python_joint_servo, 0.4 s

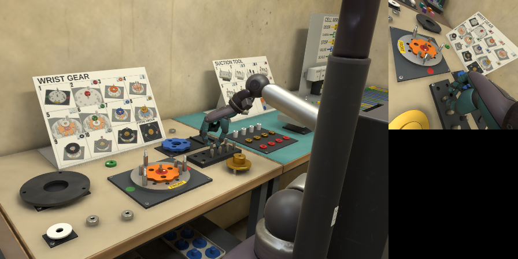R joints 92 76 114 100 -55 73 -23, 457 -162 921, 4 4 -100, 78 63 6, 17, tips 15 31 125, 24 63 126, 6 63 126, -10 40 66, -22 39 59. Torso joints 500. Base. Camera -242 604 1338, 68 -65 -34, -68 -73 5
arm.servo_j([1.598, 1.319, 1.988, 1.752, -0.952, 1.267, -0.402])
arm.gripper.move(0.017)
arm.move_thumb(0.015, 0.031, 0.125)
arm.move_index(0.024, 0.063, 0.126)
arm.move_middle(0.006, 0.063, 0.126)
arm.move_ring(-0.010, 0.040, 0.066)
arm.move_little(-0.022, 0.039, 0.059)
torso.move(0.500)
base.move(0.000, 0.000, 0.000)

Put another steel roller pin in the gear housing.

arm.servo_j([1.612, 1.344, 1.954, 1.794, -0.978, 1.229, -0.406])
arm.move_little(-0.021, 0.039, 0.060)
